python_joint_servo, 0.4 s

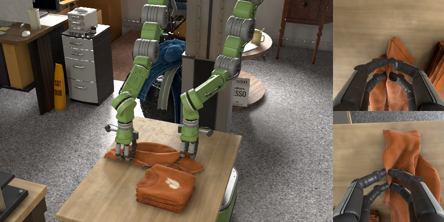R joints -4 40 -1 38 153 91 -23, 613 -158 29, 0 0 -100, -100 -1 0, 0, tips 19 -10 144, 18 6 143, -18 9 143, -18 -6 143. L joints -14 22 -1 71 143 112 -21, 536 86 48, 1 0 -100, 100 4 1, 0, tips 18 8 145, 18 -6 144, -18 -8 144, -18 8 144. Torso joints 820. Base. Camera 1812 428 1024, -82 -28 -50, -33 94 1
right.servo_j([-0.076, 0.699, -0.026, 0.668, 2.667, 1.591, -0.401])
right.gripper.move(0.000)
right.move_thumb(0.019, -0.010, 0.144)
right.move_index(0.018, 0.006, 0.143)
right.move_middle(-0.018, 0.009, 0.143)
right.move_ring(-0.018, -0.006, 0.143)
left.servo_j([-0.242, 0.390, -0.026, 1.245, 2.503, 1.950, -0.359])
left.gripper.move(0.000)
left.move_thumb(0.018, 0.008, 0.145)
left.move_index(0.018, -0.006, 0.144)
left.move_middle(-0.018, -0.008, 0.144)
left.move_ring(-0.018, 0.008, 0.144)
torso.move(0.820)
base.move(0.000, 0.000, 0.000)

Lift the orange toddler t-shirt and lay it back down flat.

right.servo_j([-0.078, 0.445, 0.195, 0.980, 2.503, 1.944, -0.561])
right.move_thumb(0.019, 0.011, 0.132)
right.move_index(0.018, -0.021, 0.126)
right.move_middle(-0.018, -0.020, 0.126)
right.move_ring(-0.018, 0.023, 0.125)
left.servo_j([-0.227, 0.329, 0.064, 1.369, 2.391, 2.151, -0.486])
left.move_thumb(0.018, -0.015, 0.132)
left.move_index(0.018, 0.023, 0.124)
left.move_middle(-0.018, 0.023, 0.124)
left.move_ring(-0.018, -0.023, 0.125)
